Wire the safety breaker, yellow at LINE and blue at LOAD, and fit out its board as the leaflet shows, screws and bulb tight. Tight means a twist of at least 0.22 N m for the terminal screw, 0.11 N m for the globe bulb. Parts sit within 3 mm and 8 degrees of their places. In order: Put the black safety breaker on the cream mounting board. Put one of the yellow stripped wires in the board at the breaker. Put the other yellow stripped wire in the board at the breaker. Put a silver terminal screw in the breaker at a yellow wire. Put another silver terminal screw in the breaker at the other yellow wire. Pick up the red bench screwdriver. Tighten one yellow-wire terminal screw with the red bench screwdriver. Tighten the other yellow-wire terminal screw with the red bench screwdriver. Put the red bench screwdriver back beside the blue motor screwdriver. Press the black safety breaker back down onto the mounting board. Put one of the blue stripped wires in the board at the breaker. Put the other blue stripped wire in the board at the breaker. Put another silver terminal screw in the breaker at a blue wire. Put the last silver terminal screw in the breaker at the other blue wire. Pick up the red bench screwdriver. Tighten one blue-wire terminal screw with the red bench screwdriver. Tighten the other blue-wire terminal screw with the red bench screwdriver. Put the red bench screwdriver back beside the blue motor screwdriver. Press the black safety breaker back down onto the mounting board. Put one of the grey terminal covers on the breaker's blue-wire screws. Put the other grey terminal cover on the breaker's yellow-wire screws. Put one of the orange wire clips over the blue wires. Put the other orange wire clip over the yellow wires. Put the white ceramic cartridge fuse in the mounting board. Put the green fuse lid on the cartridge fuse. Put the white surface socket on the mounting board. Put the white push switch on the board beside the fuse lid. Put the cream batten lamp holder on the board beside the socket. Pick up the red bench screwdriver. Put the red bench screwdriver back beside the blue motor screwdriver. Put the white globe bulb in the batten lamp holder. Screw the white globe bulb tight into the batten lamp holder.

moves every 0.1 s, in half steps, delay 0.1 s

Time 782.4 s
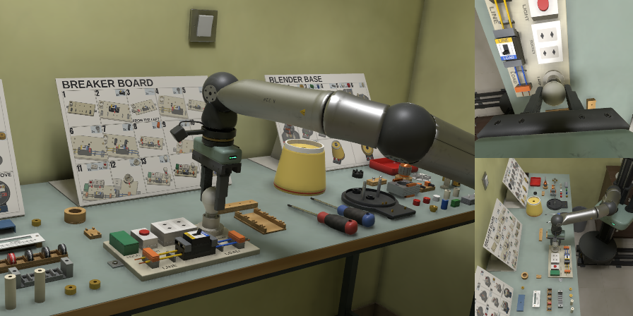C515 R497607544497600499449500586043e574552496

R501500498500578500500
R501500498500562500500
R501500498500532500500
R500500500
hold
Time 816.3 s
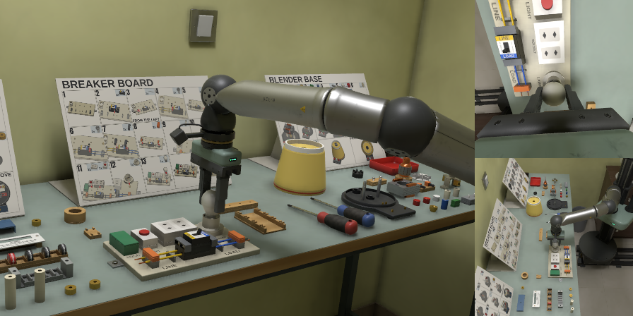C515 R497608544497600497439501579043e574550498

R502500501498576499500
R500500500498578499500
R500500500501560498500
R501500498500528500500
hold
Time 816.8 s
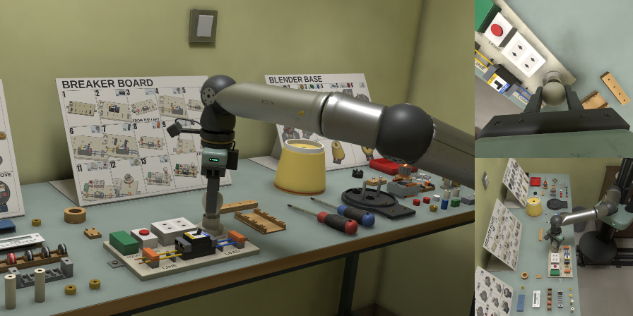C515 R496609544497600499503501600043e574552497

hold
hold
R500500500500500500522
hold
hold
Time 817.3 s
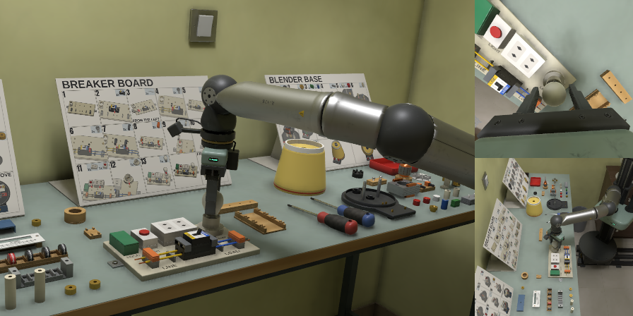C515 R496609544496600500507501600065e574552497

hold
hold
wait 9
R500500500500486500500
R500500500500462500500
R500500500500444500500
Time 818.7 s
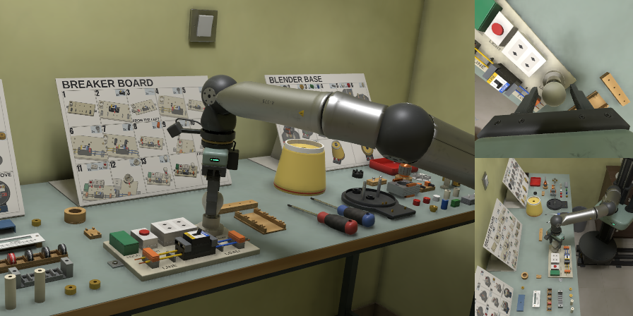C515 R497609544496600499498501600065e574552497

R498500499500440500500
R500500497500440500500
R501498498500440500500
R500500500500440500500
R500500503500440500500
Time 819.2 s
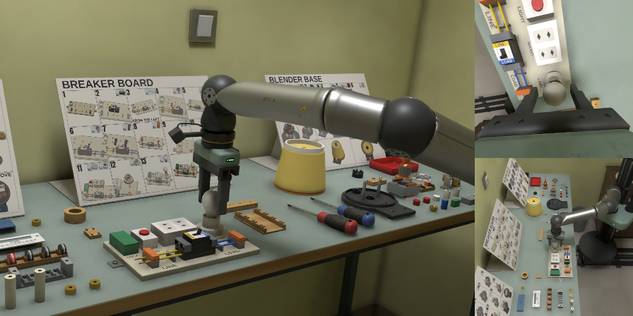C515 R497608544497600497449501586065e574550498

R500500500500440500500
R500500500500440500500
R500500500500440500500
R500500500499440502500
R500500500500440500500
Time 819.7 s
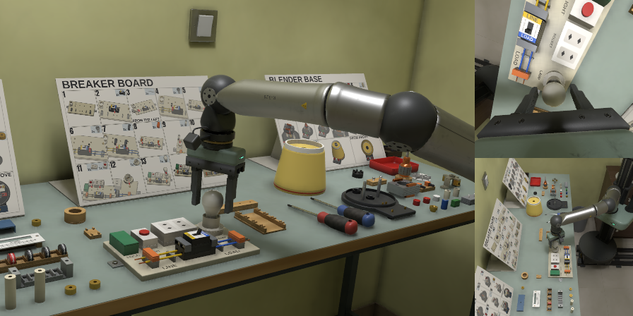C515 R497609544499600496410501544065e575548499

R500500500500440500500
R500500500500438500500
R500498500500438500500
R500500500500440500500
R500500500500440500500
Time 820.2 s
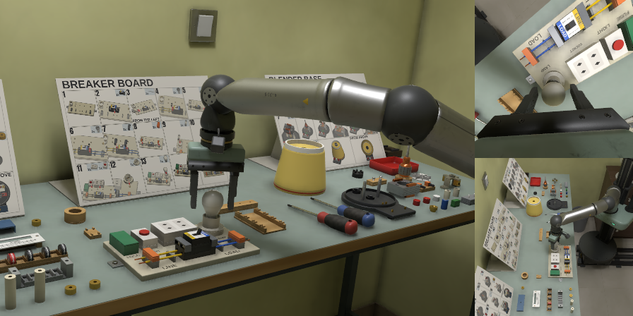C515 R498608544502600496402501481065e576545501

R500500500500440500500
R500500500500440500500
R500500500500440500500
R500500500500440500500
R500500500499440502500
